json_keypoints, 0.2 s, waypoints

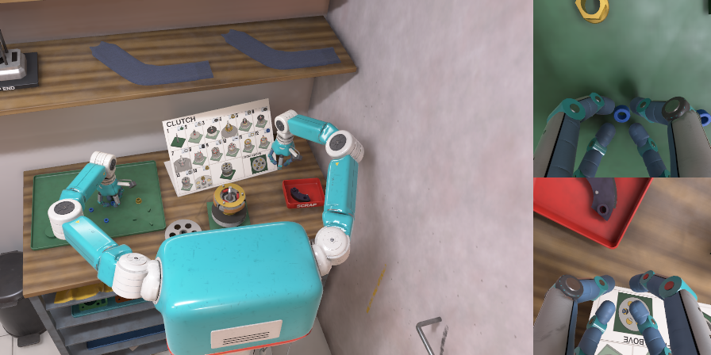R 576 -269 127, 0 1 -100, 34 94 1, 24, tips 0 -19 123, 19 0 123, 0 19 123, -19 0 123. L 563 366 21, -1 0 -100, -85 -52 1, 25, tips 0 19 123, 19 0 123, 0 -19 123, -19 0 123. Base. Camera -672 176 1555, 63 -20 -75, -21 -97 9
{"right": {"points": [576.0, -270.2, 247.4, 568.1, -289.9, 127.2, 583.3, -248.1, 127.6], "thumb": [0.0, -18.6, 123.0], "index": [18.6, 0.0, 122.9], "middle": [0.0, 19.2, 123.3], "ring": [-18.8, 0.0, 123.0]}, "left": {"points": [564.1, 366.6, 140.6, 544.2, 354.6, 20.8, 582.4, 377.8, 20.5], "thumb": [0.0, 19.4, 122.9], "index": [18.9, 0.0, 123.1], "middle": [0.0, -18.7, 123.1], "ring": [-18.9, 0.0, 123.0]}, "base": [0.0, 0.0, 0.000]}

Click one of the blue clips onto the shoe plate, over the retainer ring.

{"right": {"points": [576.1, -270.2, 247.5, 568.1, -290.0, 127.3, 583.4, -248.1, 127.6], "thumb": [0.0, -18.5, 122.9], "index": [17.9, 0.0, 122.9], "middle": [0.0, 18.9, 123.2], "ring": [-18.7, 0.0, 123.0]}, "left": {"points": [563.8, 366.3, 133.9, 544.1, 354.3, 14.0, 582.3, 377.6, 13.8], "thumb": [0.0, 19.3, 122.2], "index": [19.3, 0.0, 123.2], "middle": [0.0, -18.9, 123.1], "ring": [-19.3, 0.0, 123.1]}, "base": [-0.1, 0.0, 0.000]}
